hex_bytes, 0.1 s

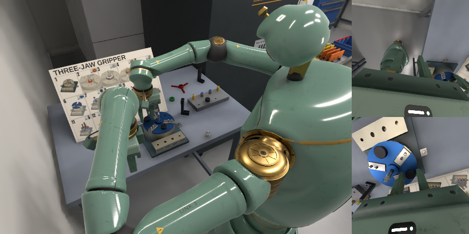R -118 595 661, 0 100 0, -92 0 -39, 31. L -128 515 384, 0 100 -1, -38 1 93, 38. Base. Camera 685, 0 67 75, 100 0 0

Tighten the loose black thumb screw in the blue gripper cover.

7FA8027FD7FE7FF55FB76800800800800800800A6B800800800
